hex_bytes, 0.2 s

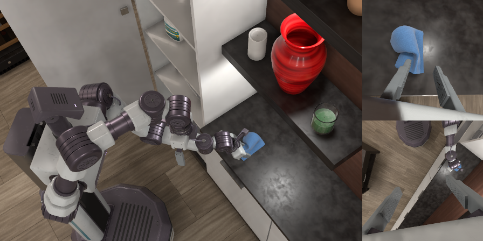R -113 1361 664, 0 100 0, 19 0 98, 104. L 115 1969 926, 46 87 20, 40 -1 -91, 50. Camera 2037, -8 87 49, 100 9 0

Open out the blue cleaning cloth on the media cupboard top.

8008008008008008000007CC88B759800800800851
